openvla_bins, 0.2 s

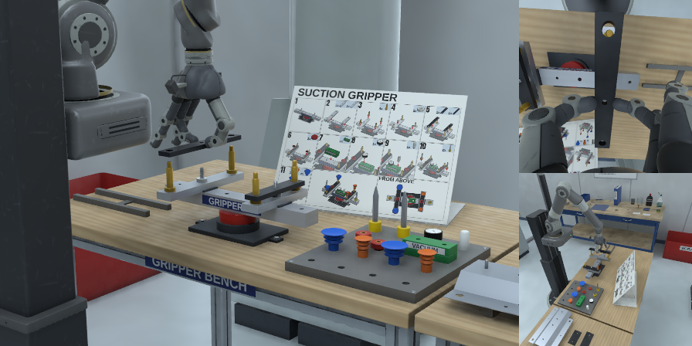R -125 -59 1861, 2 97 23, -79 -13 60, 25, tips 0 -26 157, 30 108 170, 0 22 159, -30 101 174. Base. Camera 555, -1 -97 -24

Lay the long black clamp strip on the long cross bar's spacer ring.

128 132 129 128 128 128 17 128 128 128 128 128 128 128 128 128 128 128 128 128 128 128
